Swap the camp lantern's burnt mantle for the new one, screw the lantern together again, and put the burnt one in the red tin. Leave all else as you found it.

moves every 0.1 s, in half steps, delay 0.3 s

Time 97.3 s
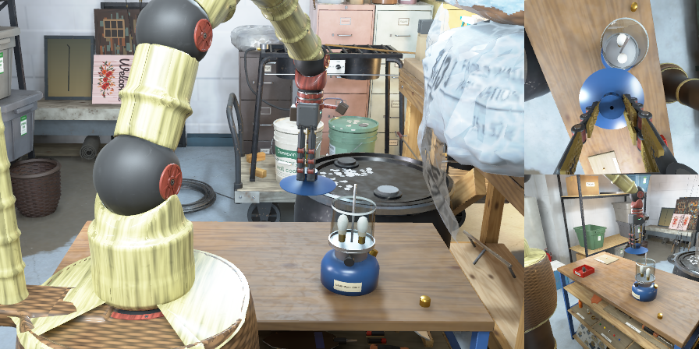C520 R533627604499600501478501403046e491503523

R578464448
R563484455
R544498471
R525508486
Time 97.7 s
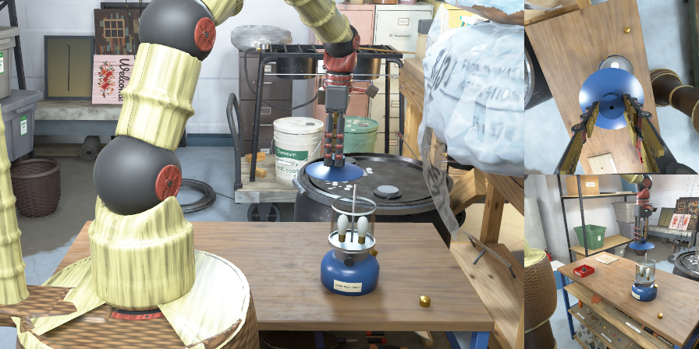C520 R551614595498600501477501403046e496498516

R512508495
R504510498
R502510496
R500506496
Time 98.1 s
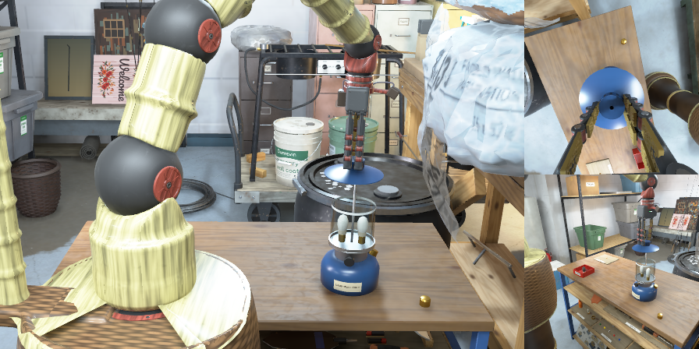C520 R560614589498600501477500403046e501499513

hold
hold
hold
hold
